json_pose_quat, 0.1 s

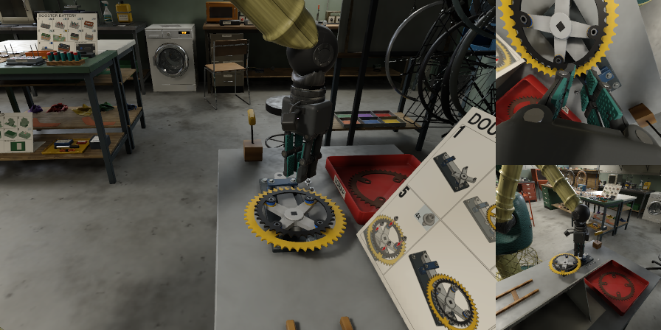R 619 -500 987, -1 0 -100, 29 96 0, 22. Base. Camera 75 -714 1312, 74 47 -48, 53 -85 0
{"arm": {"position": [0.619, -0.500, 0.987], "rotation": [0.004, -0.146, -0.989, -0.002], "gripper": 0.022}, "base": [0.000, 0.000, 0.000]}

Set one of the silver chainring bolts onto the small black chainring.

{"arm": {"position": [0.677, -0.511, 0.982], "rotation": [-0.001, -0.353, -0.936, 0.002]}}
